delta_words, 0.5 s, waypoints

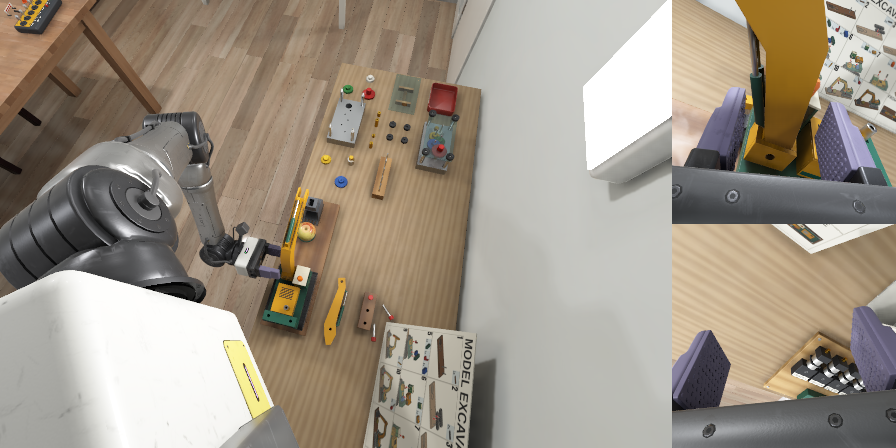R 30 727 -314, -1 100 -2, 50 -1 -86, 94. L -153 794 195, 98 1 -22, -20 -31 -93, 55. Base. Head 61 69. Camera 937, 0 93 36, 100 0 0

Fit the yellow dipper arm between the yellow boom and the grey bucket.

R right 0 tipaway 0 L left 13 up 59 near 32 tipnear 7 ccw 23 tipleft 11 B500500500 E499500
